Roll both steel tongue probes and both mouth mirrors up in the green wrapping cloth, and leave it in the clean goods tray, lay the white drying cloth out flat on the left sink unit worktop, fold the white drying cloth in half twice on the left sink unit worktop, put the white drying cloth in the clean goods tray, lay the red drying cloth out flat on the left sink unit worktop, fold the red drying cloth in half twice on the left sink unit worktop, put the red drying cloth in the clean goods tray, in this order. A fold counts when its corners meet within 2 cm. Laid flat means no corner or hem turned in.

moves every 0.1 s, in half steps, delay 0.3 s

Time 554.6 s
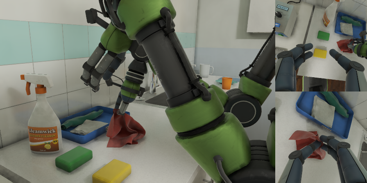C514 R486558440463577552509448585000t500492646i512505648m488505647e582549409 L480520372455582535543485589040t500529646i512472646m488472647e544546314

hold
hold
hold
hold
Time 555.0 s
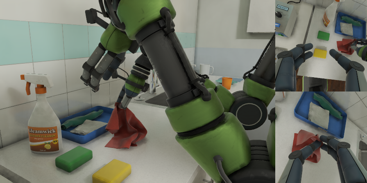C514 R488555440460574553514447584000t500492646i512505648m488505647e584550409 L480520372455582535543485589040t500529646i512472646m488472647e544546314

hold
hold
hold
R502482497498500506500
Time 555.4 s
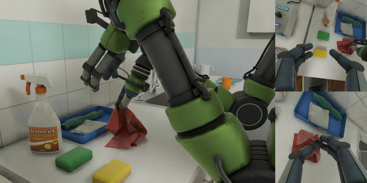C514 R488555440460574554514447584000t500492646i512505648m488505647e584550409 L480520372455582535543485589040t500529646i512472646m488472647e544546314

R502460494493502515500
R503432492487504526500
R503408490482506532500
R501394488479506537500
